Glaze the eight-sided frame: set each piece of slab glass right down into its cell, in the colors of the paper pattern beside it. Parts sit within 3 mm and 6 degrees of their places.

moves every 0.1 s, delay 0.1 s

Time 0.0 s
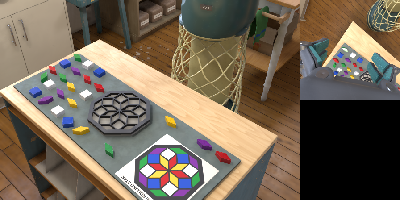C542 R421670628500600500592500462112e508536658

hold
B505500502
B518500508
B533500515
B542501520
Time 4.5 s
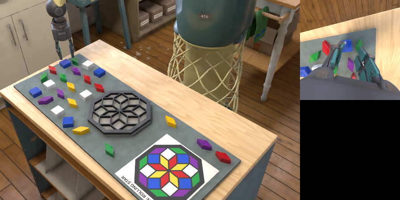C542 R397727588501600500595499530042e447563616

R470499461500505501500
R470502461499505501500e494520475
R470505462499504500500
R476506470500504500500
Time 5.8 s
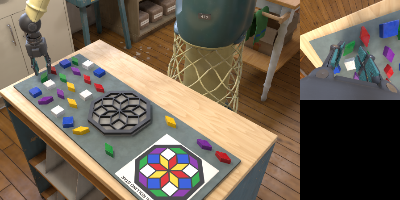C542 R377730563500600500598500519042e441578599

R499515499
R500511500
R501505500
R501501500
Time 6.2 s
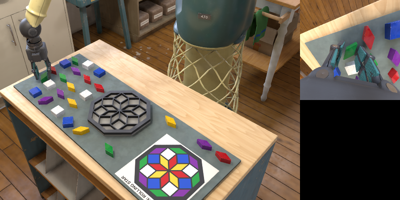C542 R376736563500600500598499519042e438582597

R501500500
R501500500500499500478
hold
hold
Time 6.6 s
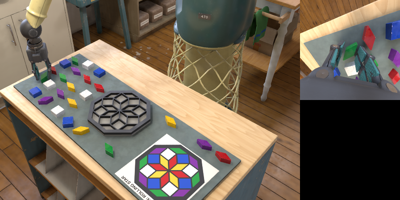C542 R376736563500600500598500520040e438582597

hold
R500498500
R500493500
R502486499500501500504
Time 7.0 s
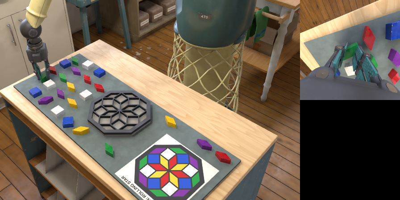C542 R376736563500600500598500520026e438582597

R508478495
R514475490500501500500
R522479484500502500500
R529485480500503500500e527488485
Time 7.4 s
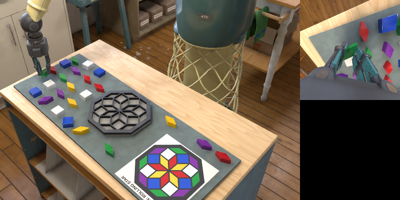C542 R380727560500600500598500518027e443576598

R535492475501503500500
R539497472501503500500
R541499471500503500500
R541500471499503500500
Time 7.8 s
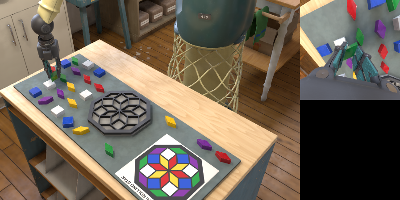C542 R396724548500600501599500513027e456572590

R540499471500503499500
R540499471500503499500
R541499471500503500500e531499480
R541499471499503500500e533500480
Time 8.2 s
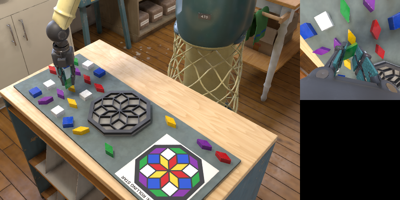C542 R414724535500600501600500509027e469571582

R540499471499503500500
R541500471500503500500
R540501472500503499500
R539502472500503499500
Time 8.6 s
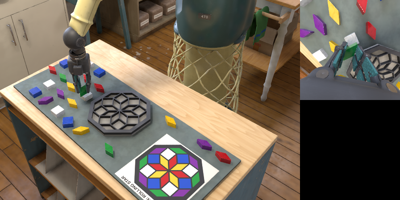C542 R432724523500600500600500504027e484571573

R532502477
R522502484500502500500
R512501492
hold
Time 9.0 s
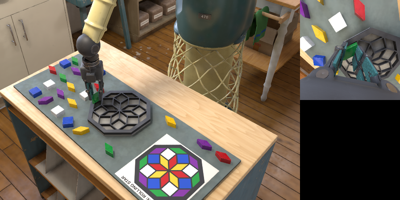C542 R444725514500600501600500501027e494573567

hold
hold
R500505499
R499510499500501500500
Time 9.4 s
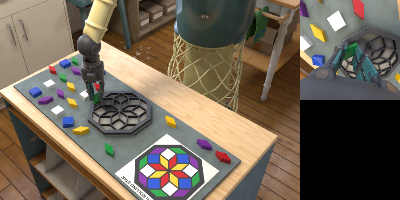C542 R445726514500600500600500500027e495573567

R499512499
R500510500e499506494
R501509501
R501508500
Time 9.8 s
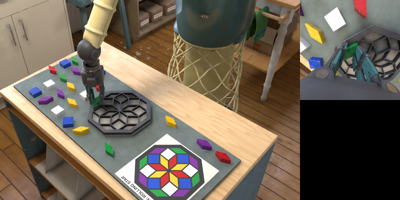C542 R444730513500600500600500499027e493576565

R500507500
R500505500
hold
hold
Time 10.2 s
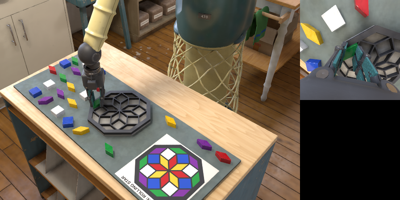C542 R444734513500600500600500499027e492578563

hold
hold
R500500500500500500514
R500500500500500500508
hold
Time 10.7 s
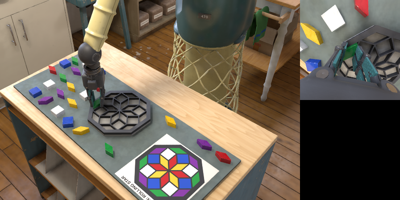C542 R444734513500600500600500499029e492578563

hold
R500497501
R500491501
R498486503
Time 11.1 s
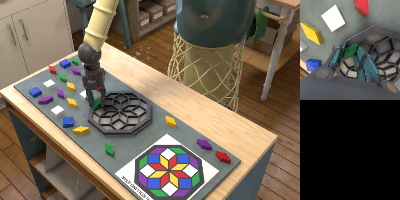C542 R444733513500600500600500499035e492578563

R492484509500498500500
R484488517500496500507
R477493524500494500500
R472498530500493500500
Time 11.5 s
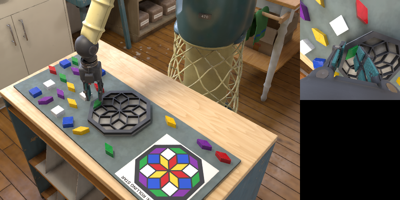C542 R441728517500600500600500502039e490573568

R467500535500493500500e470494520
R464499537500494500500e469495521
R464500539500494500500
R464500539500493500500
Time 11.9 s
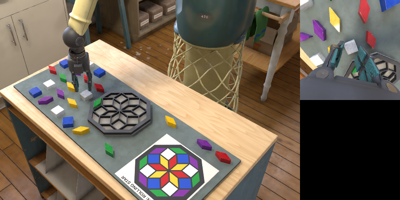C542 R426727532500600500599500513042e477570577

R464500538500493501500
R463501539501494501500
R464503539501494500500
R469505534500494500500e473503521
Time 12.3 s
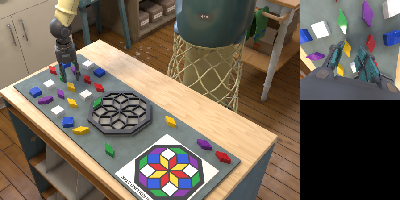C542 R410727549500600500597500523042e461569590

R476506526500495501500e480504514
R485505516501496501500e488504508
Re496502502
hold
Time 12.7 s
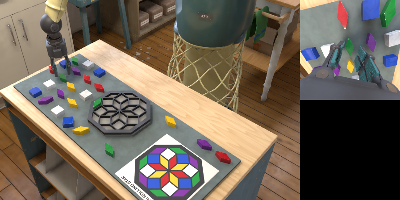C542 R398730561500600500595500530042e451571597

hold
hold
R499507501
R499514502500501500500
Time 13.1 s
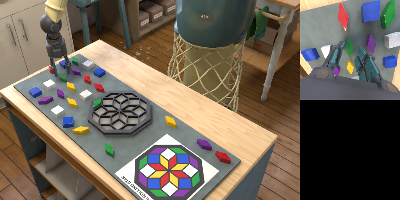C542 R398730561500600500595500531042e451571597

R500515501
R500511499
R501505500
R501502500
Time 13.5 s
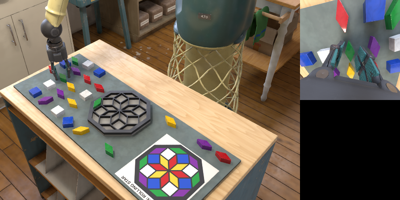C542 R398736562500600500595500530042e448574596

hold
hold
R501500500500500500478
R501499500
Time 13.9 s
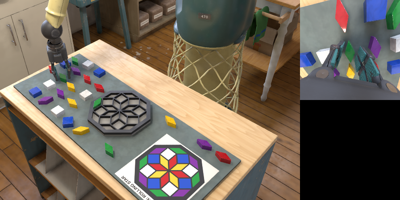C542 R398736562500600500595500530042e447575595

hold
hold
R500499500
R500493500
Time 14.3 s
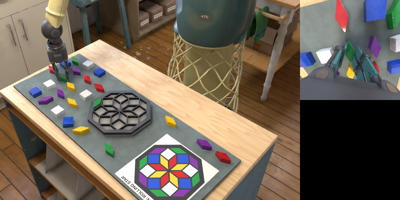C542 R398736562500600500595500530026e447575595

R502485500
R509479497500498500504
R517476493500496500500
R526479489500494500500e524483499
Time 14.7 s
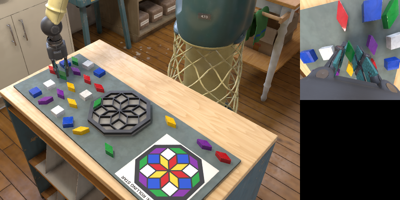C542 R399731561500600500595500531026e450571597

R533485486500493500500e525486495
R540492482500493500500e525490492
R545497480500492500500e525493489
R548499480500492499500e526494488
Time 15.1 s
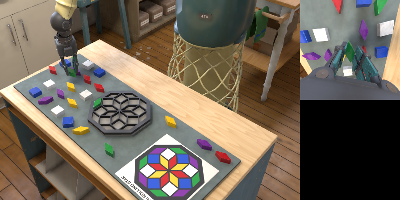C542 R411725556500600500592500539026e462565595

R548499480500493499500
R548499480500493499500
R547499479500492499500
R547500479499492500500
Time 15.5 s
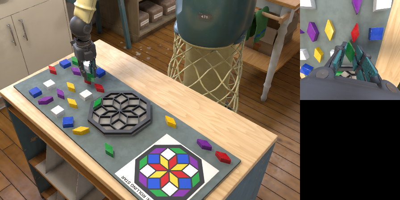C542 R434724546500600501586500551026e474562589

R547500479499493500500
R548499480500493499500
R548499480500492499500e528499489
R547500480500492499500e529500488
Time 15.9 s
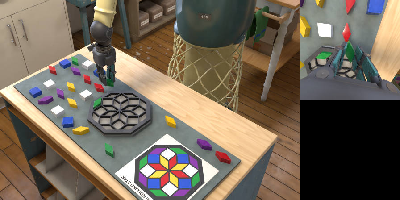C542 R456724537500600500580500560026e487561584

R545501480500493499500
R537502483499494500500
R526503489499495500500
R513501495500497499500
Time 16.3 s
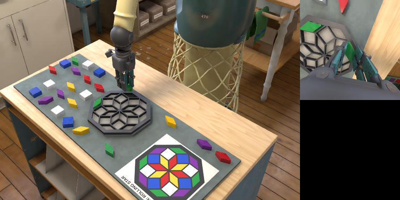C542 R475725529499600500573500569026e500561579

R503500498500499499500
hold
hold
R500505500
